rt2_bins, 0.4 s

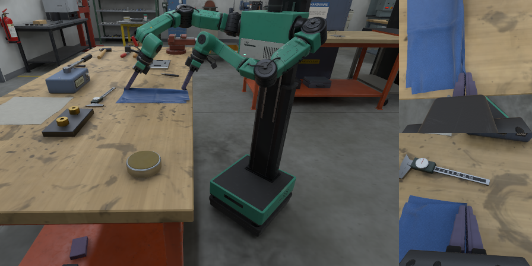R 584 -406 910, 42 -39 -82, -68 -73 0, 2. L 396 -228 906, 32 -29 -90, -68 -73 0, 2. Camera 1148 578 1280, -64 -59 -49, -69 73 1

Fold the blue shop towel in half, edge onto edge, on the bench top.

0 112 111 122 128 128 128 185 112 111 122 129 128 128 185
